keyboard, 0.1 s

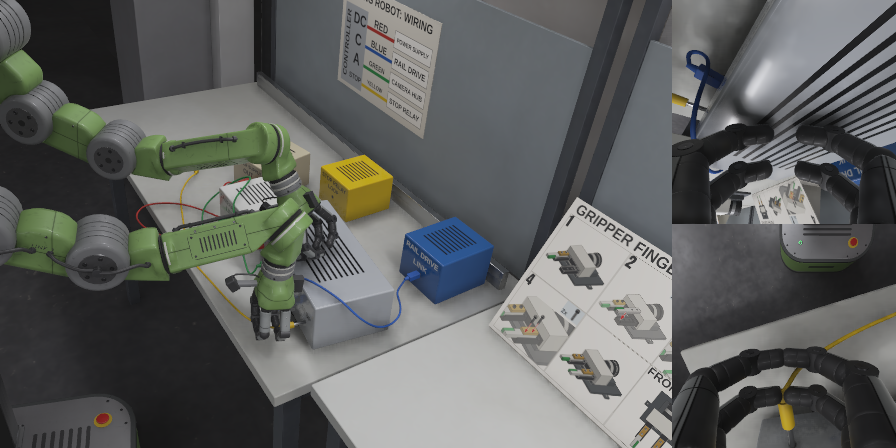R -73 888 890, -12 99 -4, -28 0 96, 0, tips 18 -5 131, 18 5 131, -18 7 129, -18 -10 129. L 24 806 1040, 47 85 -24, 47 -1 88, 17, tips 18 17 130, 18 -16 130, -18 -18 131, -18 18 131. Base. Camera 1726, 4 57 82, 100 -7 0

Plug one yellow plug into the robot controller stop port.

R> d1 L> z17 index 0 -1 0
